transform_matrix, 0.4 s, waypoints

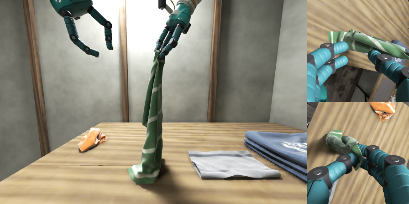R 568 -28 1233, 12 47 -87, 86 40 33, 0, tips 0 -7 146, 12 3 147, -12 6 148. L 521 154 1236, 38 -41 -83, 33 -78 54, 29, tips 0 23 145, 12 -22 147, -12 -23 146. Base. Head 0 6. Camera 200 0 1106, 99 0 -10, 0 -100 0
right matrix: -0.503 0.857 0.116 0.568 0.787 0.398 0.471 -0.028 0.357 0.328 -0.875 1.233; gripper: 0.000; thumb: 0.000 -0.007 0.146; index: 0.012 0.003 0.147; middle: -0.012 0.006 0.148
left matrix: 0.864 0.330 0.380 0.521 0.478 -0.776 -0.412 0.154 0.158 0.538 -0.828 1.236; gripper: 0.029; thumb: 0.000 0.023 0.145; index: 0.012 -0.022 0.147; middle: -0.012 -0.023 0.146
base: 0.000 0.000 0.000
head: -0.001 0.103

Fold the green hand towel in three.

right matrix: -0.576 0.803 0.151 0.566 0.782 0.489 0.386 -0.031 0.237 0.341 -0.910 1.248; thumb: 0.000 0.009 0.139; index: 0.012 -0.009 0.142; middle: -0.012 -0.008 0.142
left matrix: 0.912 0.076 0.402 0.516 0.280 -0.833 -0.477 0.154 0.299 0.548 -0.782 1.219; thumb: 0.000 0.024 0.146; middle: -0.012 -0.022 0.146
head: -0.001 0.105
